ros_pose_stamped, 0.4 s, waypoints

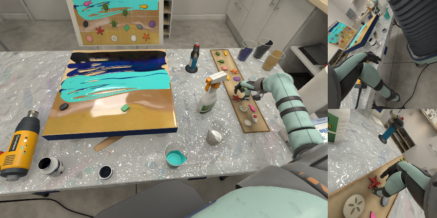R 395 -596 29, 0 0 -100, 100 -2 0, 22, tips 13 16 105, 13 63 105, 5 37 63. L 270 517 101, -7 -3 -100, -41 91 0, 81, tips 13 16 100, 18 -95 101, 3 -95 102. Base. Head -25 50. Camera 116 -32 612, 49 -27 -83, -42 -91 5
right_pose: {position: {x: 0.3946, y: -0.5955, z: 0.0286}, orientation: {x: -0.713, y: -0.701, z: 0.001, w: 0.001}}
right_gripper: {position: 0.0216}
right_thumb: {thumb_x: 0.0128, thumb_y: 0.0156, thumb_z: 0.1047}
right_index: {index_x: 0.0128, index_y: 0.0629, index_z: 0.1050}
right_middle: {middle_x: 0.0054, middle_y: 0.0367, middle_z: 0.0625}
left_pose: {position: {x: 0.2704, y: 0.5174, z: 0.1010}, orientation: {x: 0.210, y: -0.977, z: 0.008, w: 0.037}}
left_gripper: {position: 0.0806}
left_thumb: {thumb_x: 0.0131, thumb_y: 0.0162, thumb_z: 0.1001}
left_index: {index_x: 0.0177, index_y: -0.0951, index_z: 0.1010}
left_middle: {middle_x: 0.0034, middle_y: -0.0951, middle_z: 0.1025}
base: {forward: 0.0000, left: 0.0000, turn_left: 0.000}
head: {pan: -0.435, tilt: 0.874}

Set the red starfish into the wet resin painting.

right_pose: {position: {x: 0.3954, y: -0.5957, z: 0.0201}, orientation: {x: -0.713, y: -0.701, z: 0.001, w: 0.001}}
right_gripper: {position: 0.0213}
right_thumb: {thumb_x: 0.0128, thumb_y: 0.0155, thumb_z: 0.1040}
right_index: {index_x: 0.0128, index_y: 0.0631, index_z: 0.1050}
right_middle: {middle_x: 0.0054, middle_y: 0.0367, middle_z: 0.0619}
left_pose: {position: {x: 0.2704, y: 0.5173, z: 0.1012}, orientation: {x: 0.210, y: -0.977, z: 0.008, w: 0.037}}
left_thumb: {thumb_x: 0.0128, thumb_y: 0.0167, thumb_z: 0.0998}
left_index: {index_x: 0.0181, index_y: -0.0950, index_z: 0.1014}
head: {pan: -0.432, tilt: 0.873}
